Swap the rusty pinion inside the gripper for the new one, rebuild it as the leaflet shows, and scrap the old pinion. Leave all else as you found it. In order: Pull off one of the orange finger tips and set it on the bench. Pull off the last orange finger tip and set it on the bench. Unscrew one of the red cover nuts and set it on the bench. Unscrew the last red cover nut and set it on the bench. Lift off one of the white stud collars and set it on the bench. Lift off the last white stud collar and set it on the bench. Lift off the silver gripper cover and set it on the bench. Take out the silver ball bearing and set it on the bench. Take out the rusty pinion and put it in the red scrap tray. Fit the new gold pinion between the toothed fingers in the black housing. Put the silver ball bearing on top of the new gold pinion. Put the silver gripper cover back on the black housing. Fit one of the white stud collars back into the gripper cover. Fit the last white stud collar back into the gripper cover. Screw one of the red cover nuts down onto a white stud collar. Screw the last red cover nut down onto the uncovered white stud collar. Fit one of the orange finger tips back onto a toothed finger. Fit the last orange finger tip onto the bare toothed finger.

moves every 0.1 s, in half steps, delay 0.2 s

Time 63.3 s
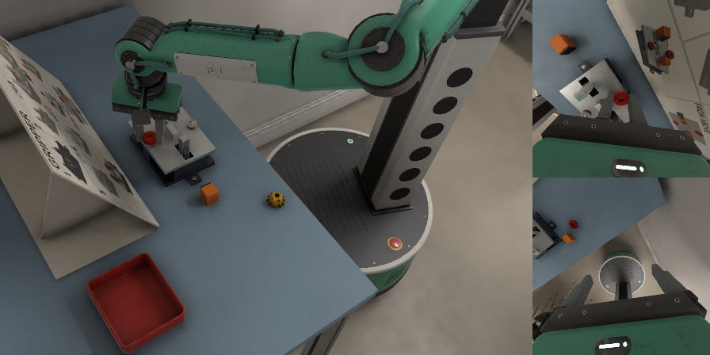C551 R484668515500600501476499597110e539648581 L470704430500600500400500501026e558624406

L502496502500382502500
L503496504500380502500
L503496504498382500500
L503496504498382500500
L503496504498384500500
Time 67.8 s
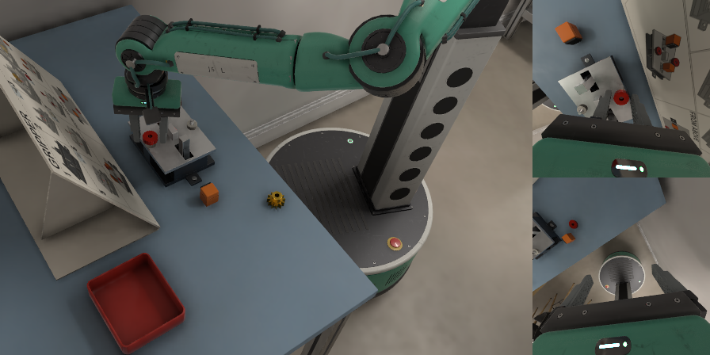C551 R484668515500600501476499597110e539648581 L470704430500600500402500519036e557623405

L500496502500622500500
L502498502500624498500
L502498500500624498500
L502496500500614500464
L502496502502572500500
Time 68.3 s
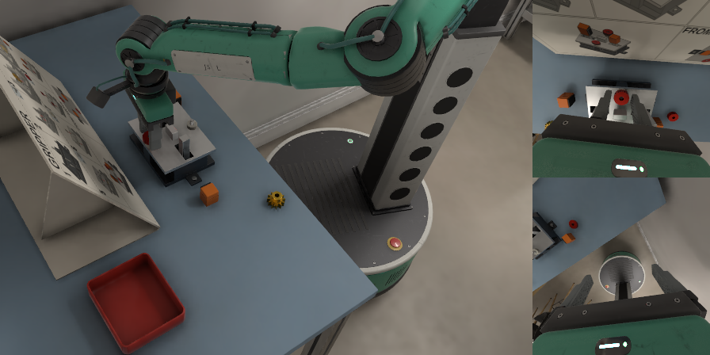C551 R484668515500600501476499597110e539648581 L471704430500600500473500596036e554617401

L502496500500528500500
hold
L502496500500500500500
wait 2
L502496502500450500500
L502496502500402500500
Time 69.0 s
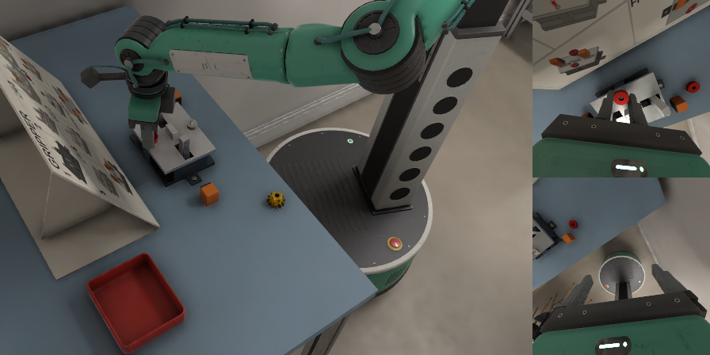C551 R484668515500600501476499597110e539648581 L471704430500600500505500600027e553616400

L502496502500380500500
L502496502500380500500
L502496502500380500500
L502496502500378500500e506518517
L502496502500378500500
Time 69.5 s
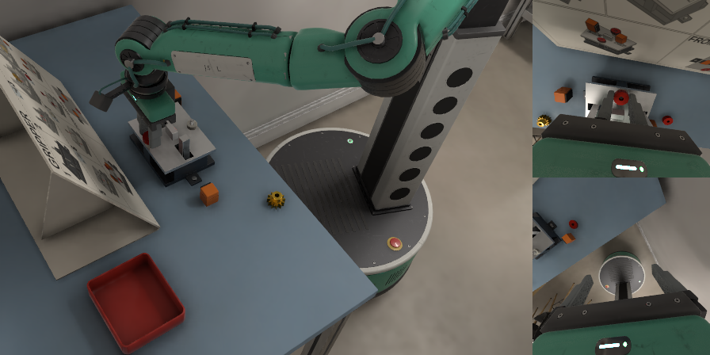C551 R484668515500600501476499597110e539648581 L471704430500600500427500568027e556621404

L502498502498378500500
L502498502498380500500
L502498502498380502500
L502498502500380502500
L502498502500378502500
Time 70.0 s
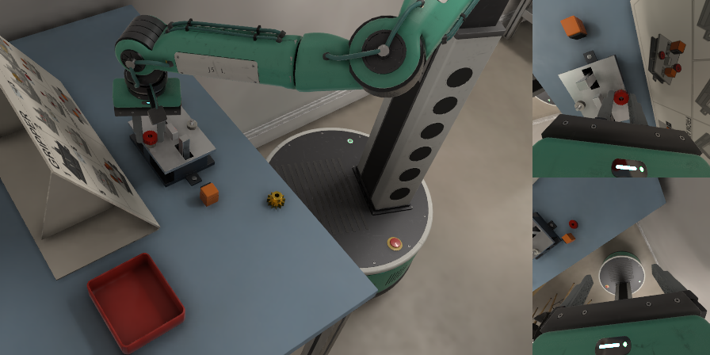C551 R484668515500600501476499597110e539648581 L470704430500600500406500467027e559627408

L504498501498378500500
L504498501498378500500
L504498501498378500500
L505498503498380500500e503520532
L505498503498380500500
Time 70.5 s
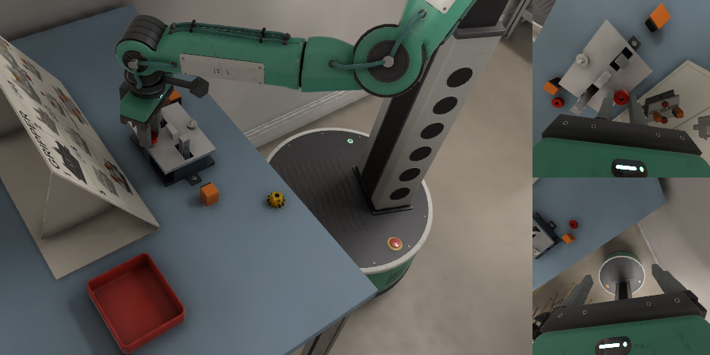C551 R484668515500600501476499597110e539648581 L470703430500600500486500401027e562634416

L505498503498380500500
L505498503500378500500
L505498503500378500500
L505498503500380500500
L505498503500382500500
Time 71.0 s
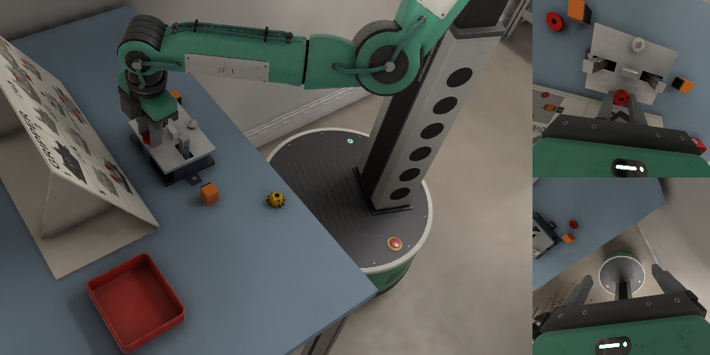C551 R484668515500600501476499597110e539649581 L470703430500600500582500443027e564639426

L505498503500380500500e496512548
L505498503498380500500
L505498505498378500500
L505498505500388500500
L505498505500426502500
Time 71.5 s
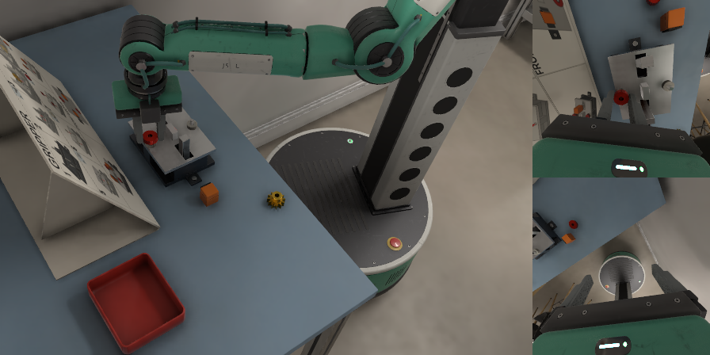C551 R484668515500600501476499597110e539648581 L470703430500600500589500545027e563643439

L505498505500472500510
L505498505500496500500
hold
hold
L498498500500510500500
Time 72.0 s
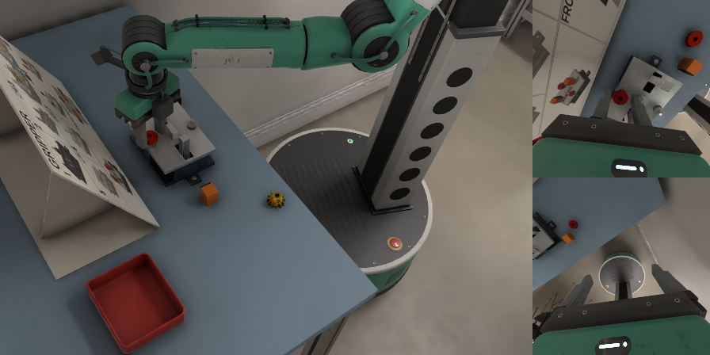C551 R484668515500600501476499597110e539648581 L471703430500600500561500579037e563644444

L500498500500550500500e498492470
L500498500500594500500
L502498500500618500500
L502498500500624500500
L502496500502624500500
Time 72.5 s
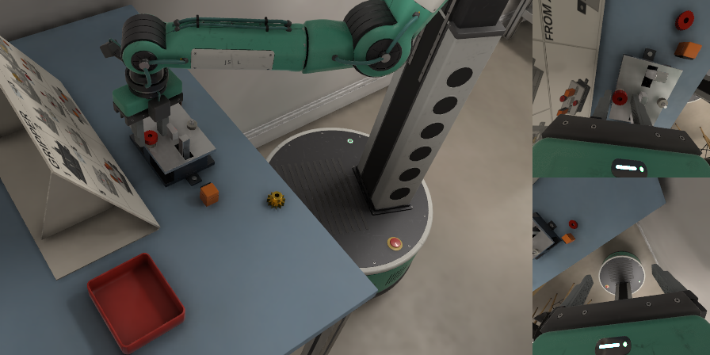C551 R484668515500600500476499597110e539648581 L470703430500600500589500545037e564643436

L502496500502622500500e495478446
L502498500502622500500
L502498500500622500500
L502496502500622500500
L502496502500622500500
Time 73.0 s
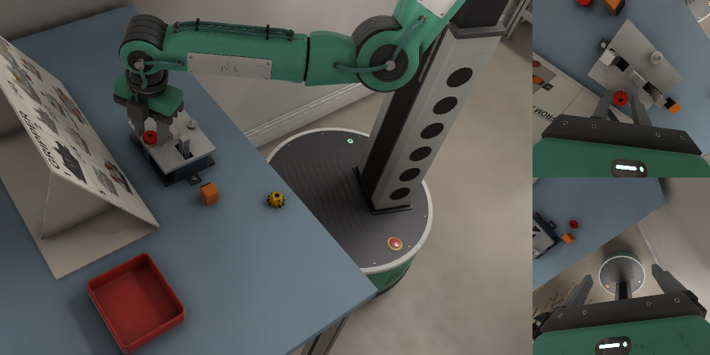C551 R484668515500600501476499597110e539648581 L471703430500600500580500440037e563638423

L500496502502622500500
L500498500502624498500
L502498500500624498500
L502498502500622500500
L500496502500620500500
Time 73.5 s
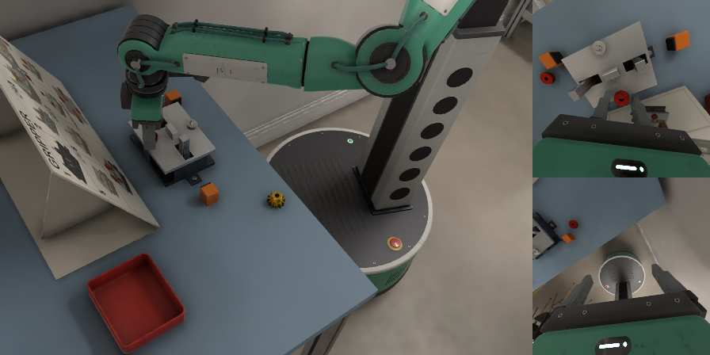C551 R484668515500600501476499597110e539648581 L471703430500600500482500402037e561632414

L502496502500622500500e482470471
L502496500500622500500
L502498500502622498500
L500498502502622498500
L500496502500622500500
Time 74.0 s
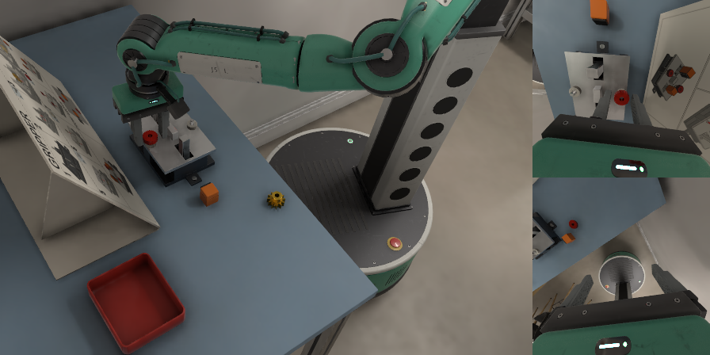C551 R484668515500600501476499597110e539648581 L471703430500600500404500472037e558625406

L502496502500622500500
L502496502500622500500
L500498502500620500500
L500498502500620500500
L500496500500624500500
